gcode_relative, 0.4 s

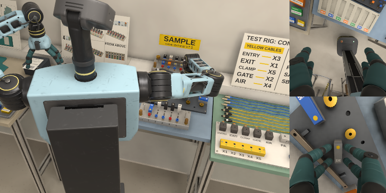R 479 -484 34, 0 0 -100, -61 79 0, 25, tips 19 -21 131, 19 21 131, -19 20 131, -19 -20 131. L 362 203 341, 0 0 -100, 0 -100 0, 112, tips 19 66 131, 19 -66 131, -19 -66 131, -19 66 131. Base. Camera -620 -89 992, 75 -11 -66, -11 -99 4

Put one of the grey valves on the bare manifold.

T1 G91 G1 X-0.1 Y0.0 Z-1.2 A0.0 B0.0 C0.0 S18.9
T1 M100 (thumb) 0.0 4.2 0.1
T1 M100 (index) 0.0 -4.9 0.1
T1 M100 (middle) 0.0 -4.3 0.1
T1 M100 (ring) 0.0 4.7 0.1
